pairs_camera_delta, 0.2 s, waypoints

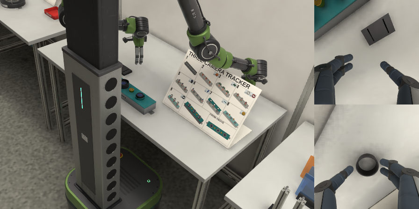R 452 -36 1812, -8 77 63, 0 64 -77, 61, tips 0 -40 145, 12 39 147, -12 39 146. L -106 -255 1912, -8 77 63, -15 -63 76, 64, tips 0 41 145, 12 -40 147, -12 -40 146. Base. Camera 1123, 8 -77 -63

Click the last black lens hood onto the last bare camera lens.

R: position x=-2 y=+10 z=+8 rotation rx=+0.2 ry=+0.1 rz=-0.1 grip=-9 thumb thumb_x=+0 thumb_y=+5 thumb_z=+0 index index_x=+0 index_y=-5 index_z=+0 middle middle_x=+0 middle_y=-5 middle_z=+0 | L: position x=+0 y=+0 z=+0 grip=+1 index index_x=+0 index_y=+0 index_z=+0 middle middle_x=+0 middle_y=+0 middle_z=+0 | base forward=+0 left=+0 turn_left=+0.0
